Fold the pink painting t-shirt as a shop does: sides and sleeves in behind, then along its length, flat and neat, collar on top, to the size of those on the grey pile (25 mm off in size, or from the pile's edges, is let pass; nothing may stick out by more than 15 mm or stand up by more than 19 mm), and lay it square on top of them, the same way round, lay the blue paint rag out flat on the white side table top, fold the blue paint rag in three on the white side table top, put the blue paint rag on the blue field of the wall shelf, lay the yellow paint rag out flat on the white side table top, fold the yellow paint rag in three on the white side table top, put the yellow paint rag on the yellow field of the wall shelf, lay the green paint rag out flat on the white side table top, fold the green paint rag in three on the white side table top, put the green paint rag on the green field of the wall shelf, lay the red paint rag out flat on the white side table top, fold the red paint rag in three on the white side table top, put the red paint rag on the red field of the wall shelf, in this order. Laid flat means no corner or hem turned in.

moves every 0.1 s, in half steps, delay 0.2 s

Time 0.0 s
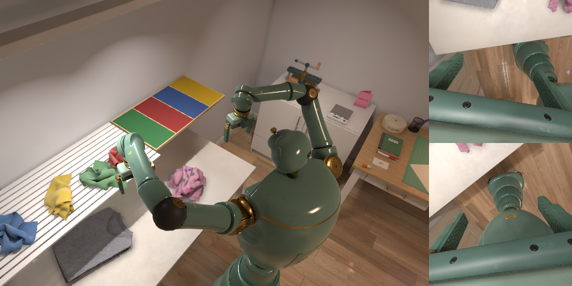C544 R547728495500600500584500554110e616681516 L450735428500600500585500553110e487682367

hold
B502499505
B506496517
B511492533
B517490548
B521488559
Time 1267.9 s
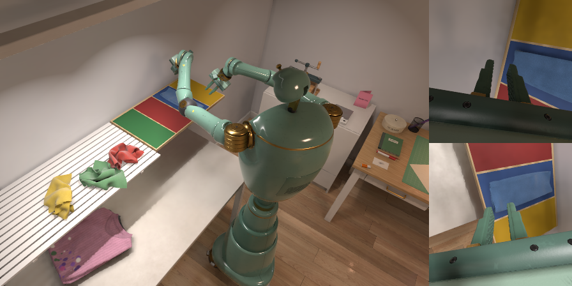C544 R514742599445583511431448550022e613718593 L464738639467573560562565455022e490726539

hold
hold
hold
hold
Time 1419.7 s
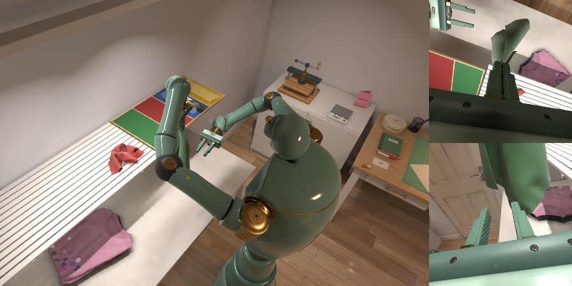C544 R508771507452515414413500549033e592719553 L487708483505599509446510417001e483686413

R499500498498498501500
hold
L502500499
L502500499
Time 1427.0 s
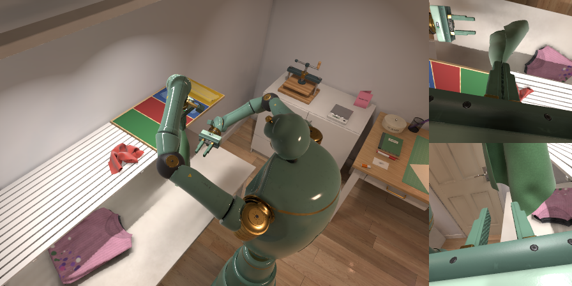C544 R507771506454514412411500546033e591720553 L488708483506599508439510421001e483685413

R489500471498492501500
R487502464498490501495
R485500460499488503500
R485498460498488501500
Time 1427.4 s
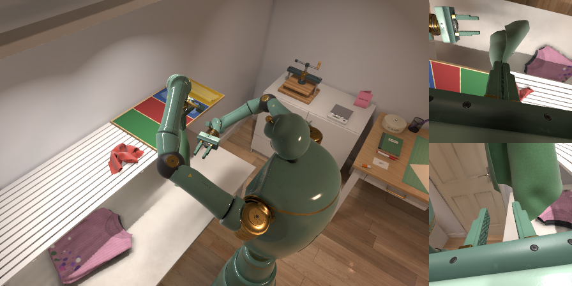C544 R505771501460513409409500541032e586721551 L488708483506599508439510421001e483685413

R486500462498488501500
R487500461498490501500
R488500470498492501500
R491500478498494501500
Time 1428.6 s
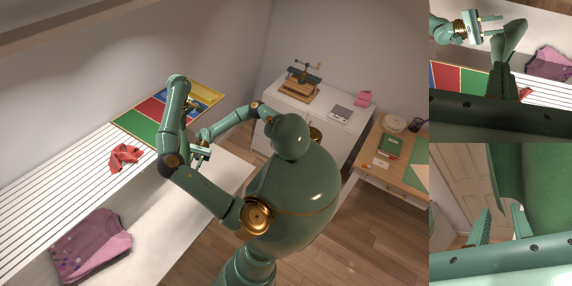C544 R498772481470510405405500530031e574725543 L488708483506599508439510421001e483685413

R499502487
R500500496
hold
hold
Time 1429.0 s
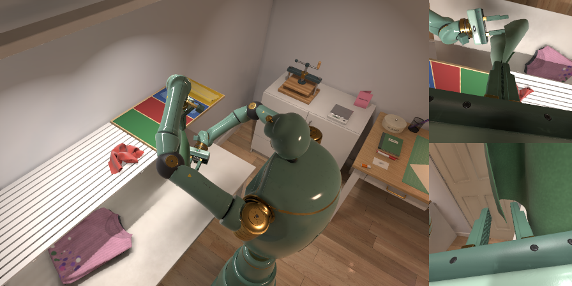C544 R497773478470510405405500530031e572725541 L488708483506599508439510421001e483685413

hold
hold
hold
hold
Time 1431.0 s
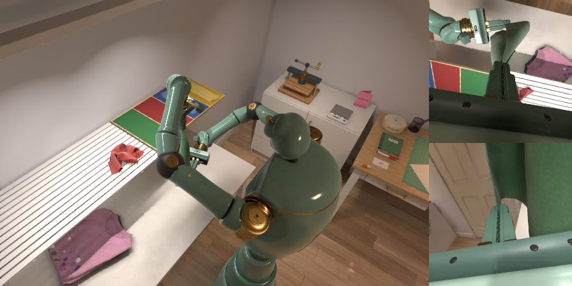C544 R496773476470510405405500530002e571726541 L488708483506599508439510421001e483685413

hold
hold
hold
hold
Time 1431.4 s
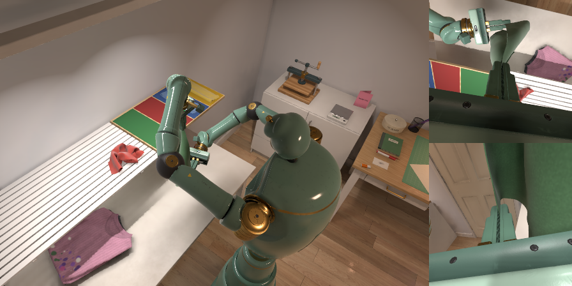C544 R496773476470510405405500530002e571725541 L488708483506599508439510421001e483685413

hold
hold
hold
hold
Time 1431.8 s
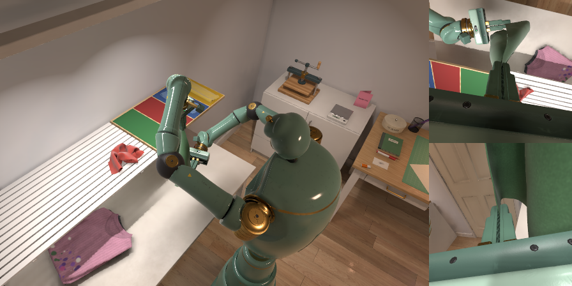C544 R496773476470510405405500530002e571725541 L488708483506599508439510421001e483685413

hold
hold
hold
hold
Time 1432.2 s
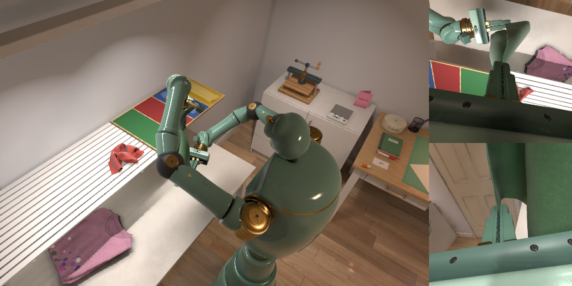C544 R496773476470510405405500530002e571725541 L488708483506599508439510421001e483685413

R504502502500506500500 L501502497501496497500
R507506507502514499500 L497506495501492497500
R510508513502522499500 L495510492501486494500
R512510519502530499500 L494514490502482492500
R513512520500534500500 L493516488502480492500
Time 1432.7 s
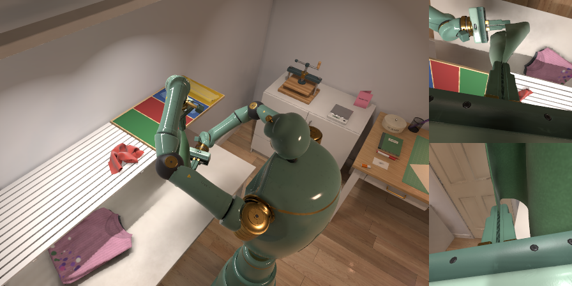C544 R497774478464511408407500537002e576726544 L487709483508599509443511419001e482686411

R513512520500536500500 L493516488502478492500
R513510518500534500500 L491516489502478492500
R513510518500534500500 L491518489502480492500
R512510519502534499500 L492518486502480492500
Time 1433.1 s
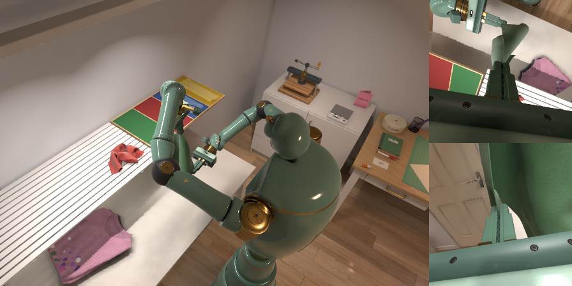C544 R499776481444511418417500556002e586730549 L485712481512599511455516412001e480688408

R513508520502534499500 L492518486502478492500
R512508519500534500500 L491518489502478492500
R512508519500534500500 L494520490502480492500
R511506517502534499500 L495522489503480493500
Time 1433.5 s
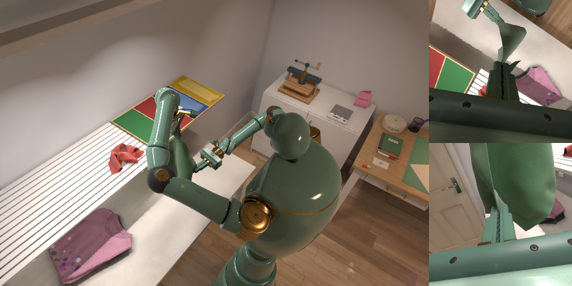C544 R502778486425513435434500575002e601740551 L483717478516598515471519406001e477692403

R512506519503536501500 L494522487503478493500
R511508521502536499500 L493522488502478492500
R511508526502532496500 L493524488501478490500
R511510529506522487500 L493528488503474489500
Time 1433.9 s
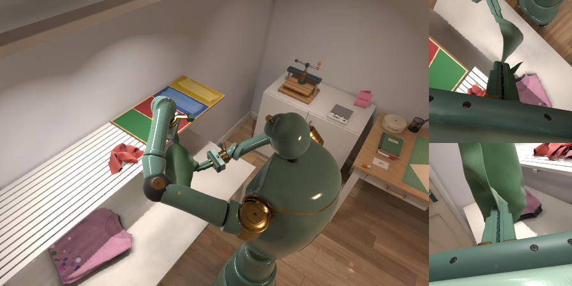C544 R504780489411514456455499589002e619761541 L481722476519596520488522403001e474696397

R511510529509508476500e509500499 L493534488504470488500
R511508526509502469500 L490536487504468488500
R510504524509500469500 L490536487503468489500
R511504526509500469500 L494538487503468489500
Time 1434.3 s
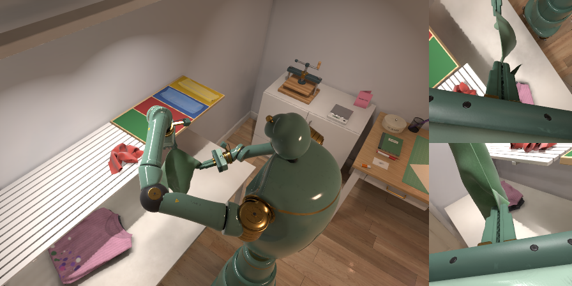C544 R507782496408525471469499595002e627770532 L480728473522594526509524403001e472702391

R513504525509500469500 L497538488503470486500
R512502523511500469500 L497538488503470486500
R511502521511500469500 L494542487504468488500
R509502522510500468500 L495544489504468488500
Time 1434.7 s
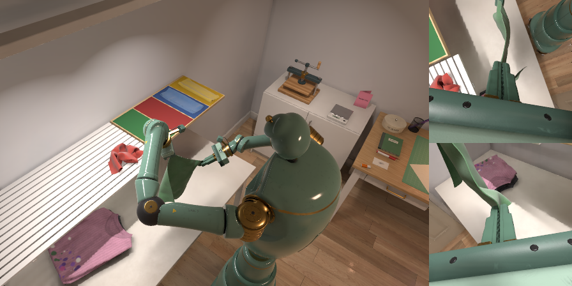C544 R510783502418550474469500595002e622762541 L478738470524591534537524410001e471710381

R508500524510500468500 L498542489503470489500
R509498522509502469500 L498542489503470489500
R508498521509500469500 L496542490503468486500
R508498521511496469500 L499544491503468486500
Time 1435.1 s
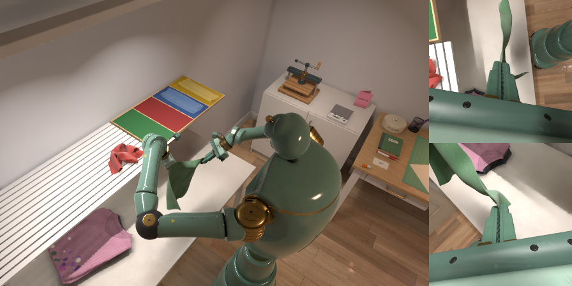C544 R512784507432570479469499595002e615754546 L477747468522588542559522423001e471716374

R509498518512492474500 L500544493503468489500
R508498516513486475500 L500544493503468489500
R506496517513482475500 L500546493504468488500
R505494516512482478500 L500546493504470488500
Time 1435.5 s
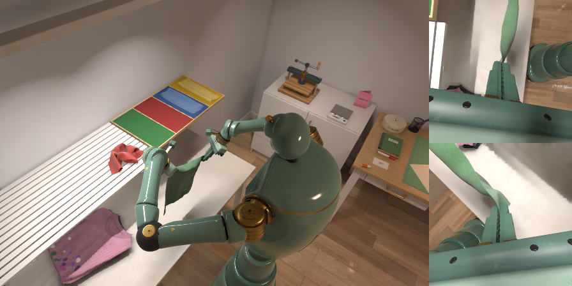C544 R514784511447583482466499594002e608749548 L477756466520585548576517438001e472720369

R505494516512480478500 L501546494504470488500
R504494514512480478500 L503546498504468488500
R501494513512480478500 L502546499504468488500
R501496513512480478500 L503546501503468489500
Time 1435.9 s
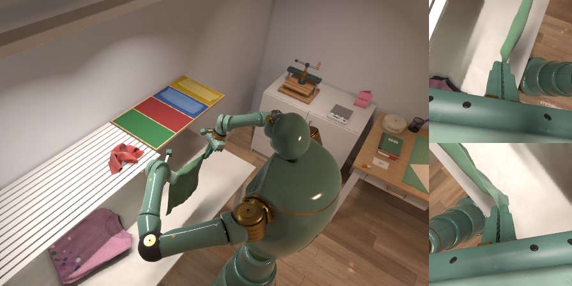C544 R515782515467593485451497587002e598741550 L477768465515582556592510461001e475727362

R502496511512482478500 L506546501503470489500
R500496507510486482500 L506538501504476491500
R499496506507490489500 L504526500503484493500
R502498503503494493500 L503512498501492497500
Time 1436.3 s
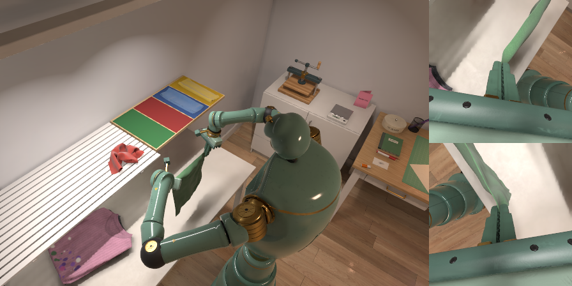C544 R515782518485598490439499579002e590736549 L478778465508579560599502484001e476732360

R503498501
hold
hold
hold
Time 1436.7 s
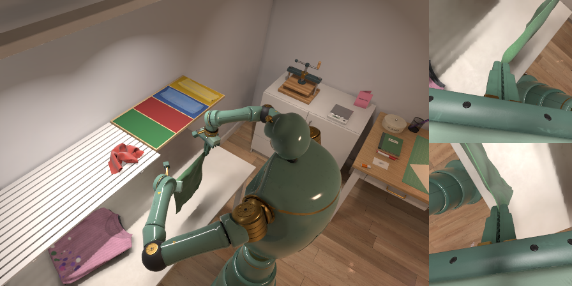C544 R515781519490599492436500577002e588735548 L478781465507579561599500489001e477733360

hold
hold
hold
hold
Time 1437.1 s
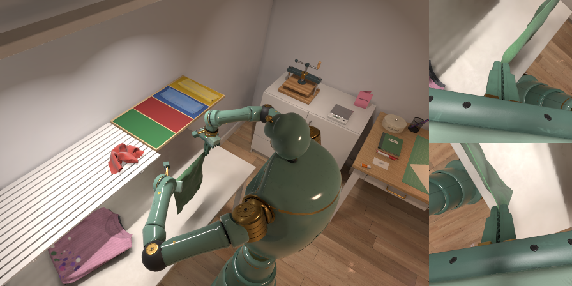C544 R515781518490599492436500577002e588735548 L478781465507579561599500489001e477733360

hold
hold
hold
hold
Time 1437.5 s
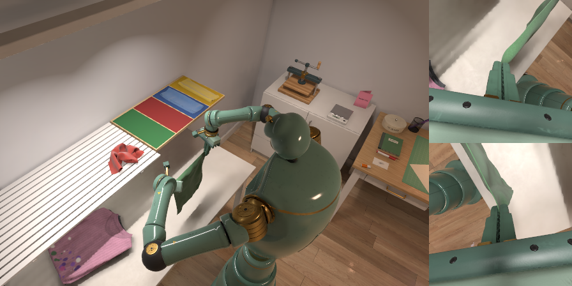C544 R515781518489599492436500577002e588735548 L478781465507579561599500489001e477733360

hold
hold
hold
hold
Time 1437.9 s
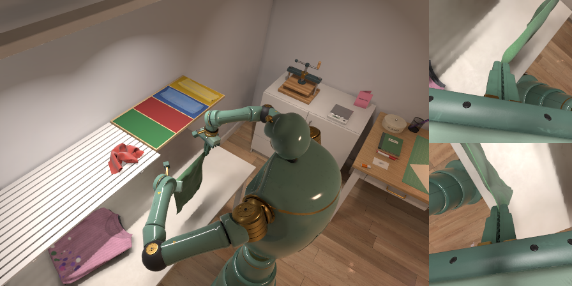C544 R515781518489599492436500577002e588735548 L478781465507579561599500489001e477733360

hold
hold
hold
hold
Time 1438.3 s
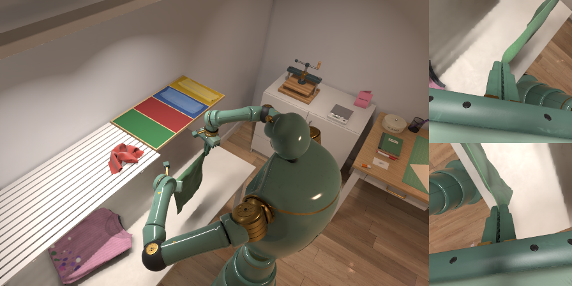C544 R515781518489599492436500577002e588735548 L478781465507579561599500489001e477733360

hold
B499499500
B495495500
B490489500
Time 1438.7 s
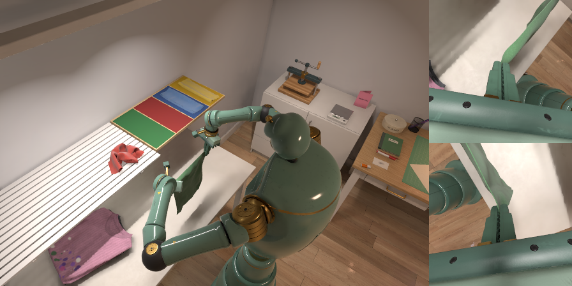C544 R515781518489599492436500577002e588735548 L478781465507579561599500489001e477733360

B485483500
B481479500
B477475500
B473471499
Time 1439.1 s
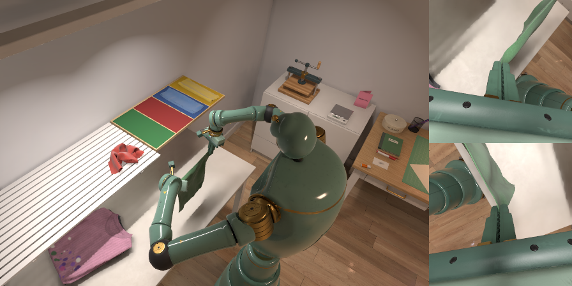C544 R524781520490599492436500577002e597735550 L487781467507579561599500489001e486733362

B471467499
B469465500
L504498502 B468465500
B468465500
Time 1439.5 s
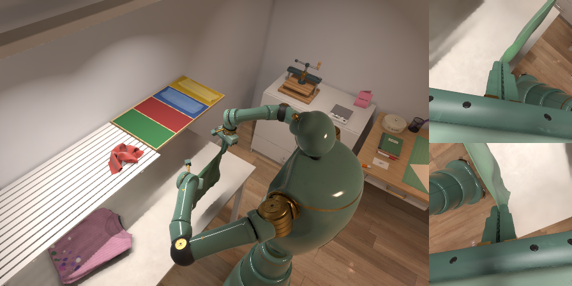C544 R543781525490599492436500577002e616735555 L506781471507579561599500489001e504733366

B468465500
B470467499
B471468499
B474471500
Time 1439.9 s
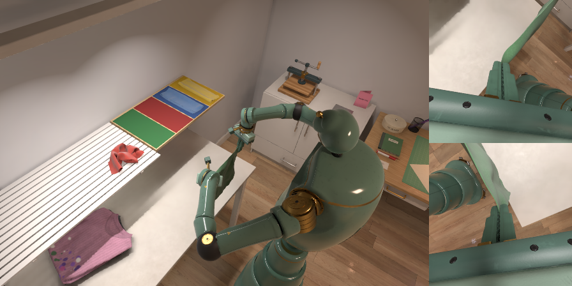C544 R561781528489599492436500577002e631735558 L523781475507579561599500489001e519733369

B477475500
B482480500
R494500499500500500500 B486485500
B492491500
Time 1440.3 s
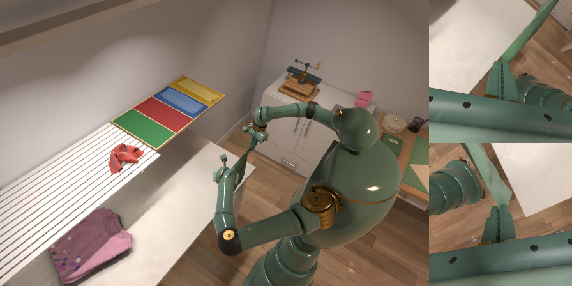C544 R577781532489599492436500577002e648735561 L540781479507579561599501488001e536733373

B496496500
hold
hold
hold
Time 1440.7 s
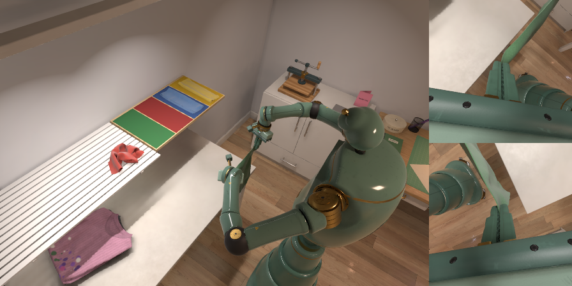C544 R581781533489599491436500577002e654735563 L544781480507579561599501488001e542733374

hold
hold
hold
hold
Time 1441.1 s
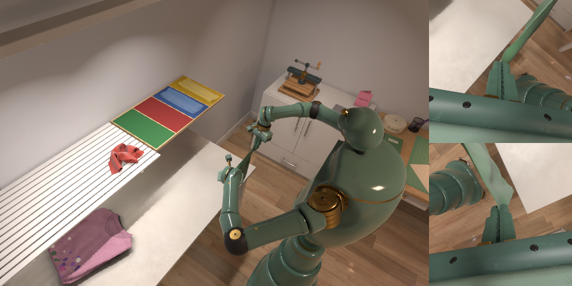C544 R581781533489599492436500577002e654735563 L544781480507579561599500488001e542733374

hold
R502504499 L502502499
R502512499e499504503 L502510499e500516500
R500520500e499510506 L500522500e500530500
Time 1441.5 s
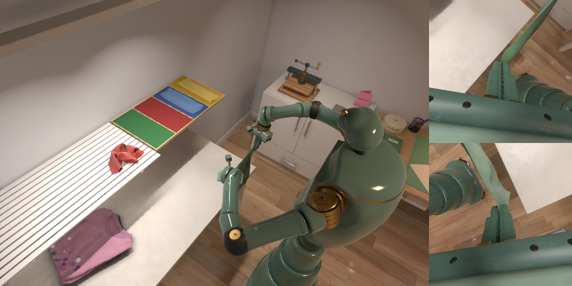C544 R581782533489599492436500577002e654735563 L543781480507579561599500488001e542733374

R500530500e499520506 L500532500e500540500
R500538500e499528506 L500536500e500544500
R500546500e499534506 L501544502e500550500
R503552501e500540504 L502554499e501554502
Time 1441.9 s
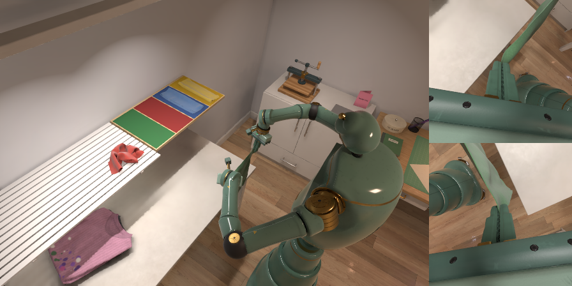C544 R581789533489599492436500577002e654740564 L543788480507579561599500488001e542741374

R503548501e500540504 L500548500e500548500
R500540500e498536504 L500538500e498542501
R500538500e496534505 L502538499e498542501
R502540499e496536505 L502542499e497544499
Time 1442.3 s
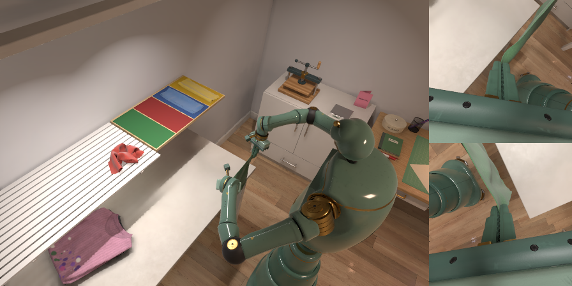C544 R581799533489599492436500577002e653748565 L543798480507579561599500488001e542752374

R502542499e496540505 L500544500e498546501
R500540500e496538505 L500540500e497544499
R500540500e496538505 L502540499e497544499
R502538499e496538505 L500538500e496544500
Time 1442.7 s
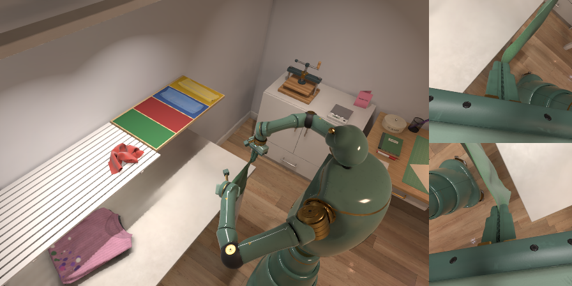C544 R581808533489599492436500577002e653756566 L543808480507579561599500488001e541762374

R502540499e497538507 L500540500e496546500
R500542500e497540507 L500542500e496546500
R500544500499500498500e496540505 L502544499e496546500
R500540500e495536508 L502540499e496544500
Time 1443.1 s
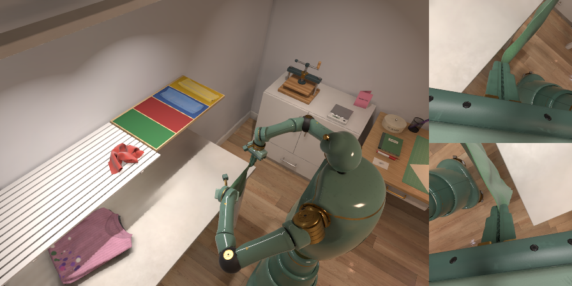C544 R581818533489599492436500577002e652765567 L543817480507579561599500488001e540772374

R502542499e497540507 L500542500e496546500
R502538499e498538508 L500538500e496544500
R500538500e496538509 L502540499499500498500e496544500
R500540500e495538508 L502540499e494544501
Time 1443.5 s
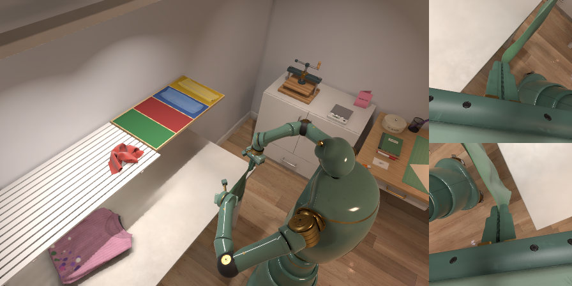C544 R581827533490599491436500577002e651774569 L543826480507579561599500489001e540782374

R502540499e496538509 L500538500e496544500
R502538499e496536509 L500536500e494542499
R500538500e496536509 L502538499e494544499
R500536500e495534510 L500536500e494544499
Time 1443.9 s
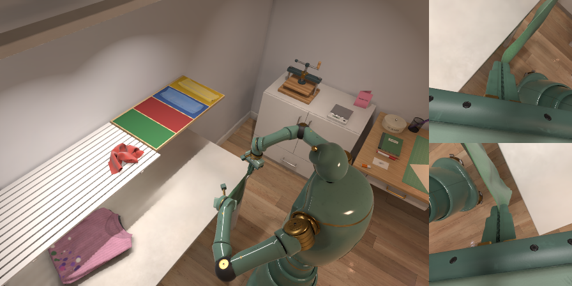C544 R581835533490599491436500577002e651780570 L543834480507579561599500488001e539789374

R502528499e496528512 L500530500e493540500
R502518499501500502500e496520509 L502520499501500502500e493530500
R502510499
R500500500
